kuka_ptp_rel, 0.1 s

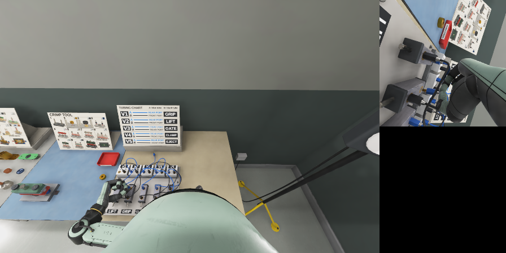R joints -83 11 80 -71 -94 16, 357 372 100, 58 -71 -40, 77 63 0, 0, tips 23 46 129, 26 62 132, 8 54 75, -14 52 67. Torso joints 705. Base. Head 0 49. Camera 108 1 903, 66 0 -75, 0 -100 0

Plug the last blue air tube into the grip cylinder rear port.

PTP_REL {A1 0.00, A2 0.16, A3 -0.67, A4 0.03, A5 0.15, A6 0.45}
GRIP(0.1)
